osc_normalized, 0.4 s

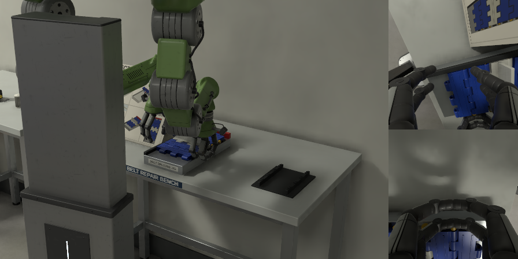R 460 -133 35, 0 0 -100, -98 20 0, 0, tips 18 -5 129, 18 5 129, -18 5 130, -18 -4 130. L 473 52 91, 1 0 -100, 88 -47 0, 60, tips 18 38 146, 18 -38 147, -18 -44 147, -18 60 147. Base. Camera -1158 -752 795, 87 35 -35, 38 -92 1

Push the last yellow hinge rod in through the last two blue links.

[-0.011, -0.157, 0.118, 0.000, 0.000, 0.000, 0.90, 0.000, -0.238, 0.171, 0.000, 0.285, 0.229, 0.000, 0.289, 0.234, 0.000, -0.293, 0.235, -0.007, 0.045, 0.166, 0.000, 0.000, 0.000, 0.06, 0.000, 0.000, 0.000, 0.000, 0.000, 0.000, 0.000, 0.000, 0.000, 0.000, 0.000, 0.000, 0.000, 0.000, 0.000]
